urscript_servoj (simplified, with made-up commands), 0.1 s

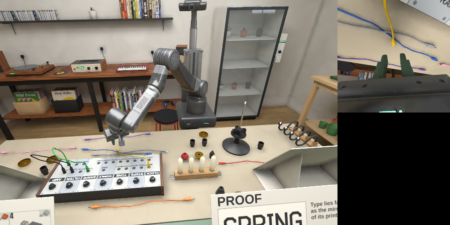R joints 39 61 60 -27 74 -56, 422 -501 83, -40 -22 -89, 48 -88 0, 26. Torso joints 455. Base. Camera 1173 -258 668, -87 4 -49, 6 100 -2
servoj([0.6725, 1.0598, 1.0409, -0.4676, 1.2862, -0.9840])
rq_move(194)
set_torso([0.455])
set_base([0.000, 0.000, 0.0000])

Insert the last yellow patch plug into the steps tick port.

servoj([0.6734, 1.0665, 1.0438, -0.4726, 1.2796, -0.9819])
